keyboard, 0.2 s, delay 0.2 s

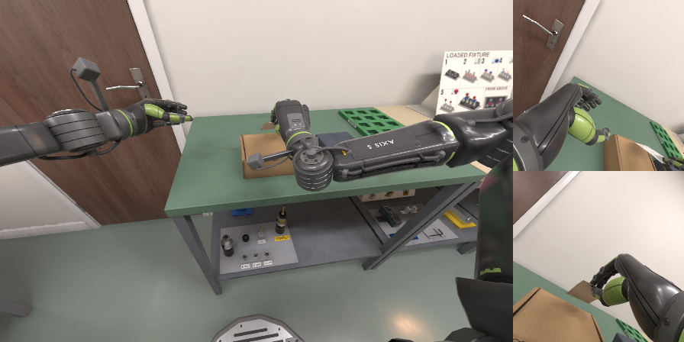R 57 211 452, -12 51 85, -7 -86 50, 0, tips 15 39 123, 24 50 125, 6 51 124, -10 43 56, -22 42 51. L -198 192 458, 84 29 46, 48 0 -88, 51, tips 15 -14 124, 21 -80 125, 4 -80 125, -12 -80 121, -27 -82 109. Base. Head -8 41. Camera 1233, 0 66 75, 100 0 0

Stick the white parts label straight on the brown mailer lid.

L> x1
